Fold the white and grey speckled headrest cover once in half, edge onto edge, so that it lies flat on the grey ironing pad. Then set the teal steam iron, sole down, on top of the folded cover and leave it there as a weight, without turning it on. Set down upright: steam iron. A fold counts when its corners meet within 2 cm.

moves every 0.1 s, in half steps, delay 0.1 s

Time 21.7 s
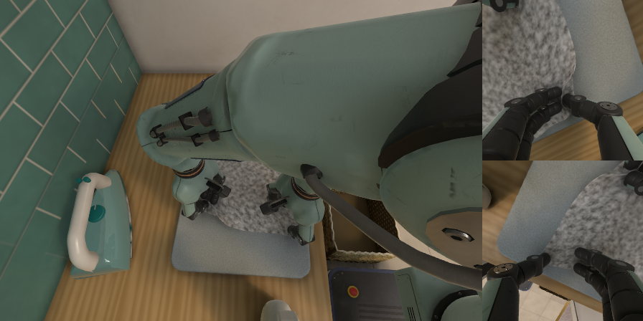C559 R519639294491600502464495593038t500469676i515529678m485530677e608561262 L470639305500600500452500412000t500511674i515490676m485488677e525516262

R500504506t500508498i500494498m500494499
R500504506502500502500t500501500i500498500m500498500
Rt500504501i500497501m500496501
R498502504t500501500i500500501m500499500
R498502506502500500500t500509497i500494498m500493498
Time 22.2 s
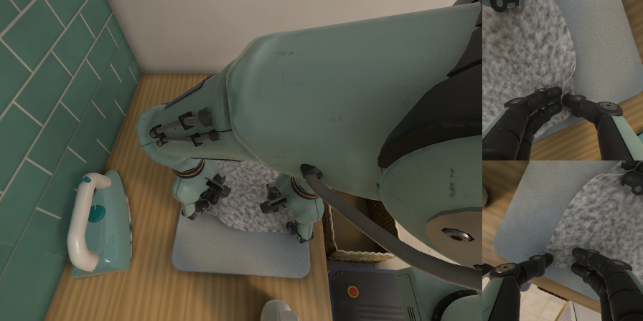C559 R519639295490600502464495593031t500472676i515526678m485526678e608561263 L470639305500600500452500412000t500511674i515490676m485488677e525516262

R498504506504500500500t500501500i500498500m500498500
R500502504t500502501i500496500m500497501
R500500504t500500502i500498501m500498501
R500502504502500500500t500502501i500496500m500496500
R500504506t500503501i500496500m500495500
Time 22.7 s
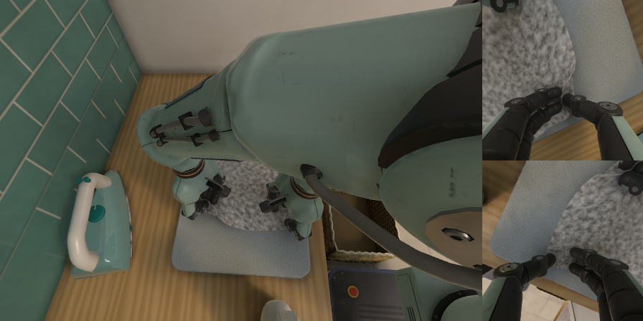C559 R518639296490599504464493593023t500476676i515521678m485522678e608561263 L470639305500600500452500412000t500511674i515490676m485488677e525516262

R498504506504500500500t500504500i500496500m500496500
Rt500502500i500496500m500496500
R500506506504500502500t500503499i500499500m500499500
R500506506504500502500t500508497i500495498m500495498
R499506508504500502500t500500501i500498500m500498500
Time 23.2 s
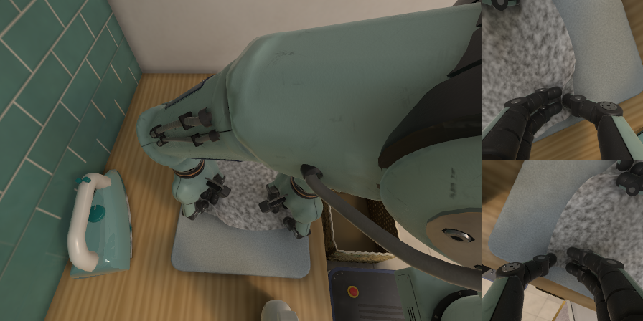C559 R518639296489599506464491593015t500479676i515516678m485517678e608559262 L470639305500600500452500412000t500511674i515490676m485488677e525516262

R497504508504500500500t500498501i500497501m500496501
R498504506i500498501
R498506504502500500500i500496500m500496500
Ri500495500m500494500
hold
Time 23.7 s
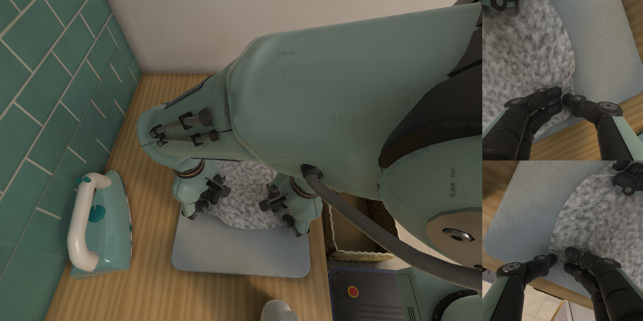C559 R518638298489599507464489593010t500479676i515512678m485512678e608560262 L470639305500600500452500412000t500511674i515490676m485488677e525516262

Ri500496500m500495500
Ri500495500m500494500
Ri500495500
Ri500495500
Rt500506499i500496498m500496498
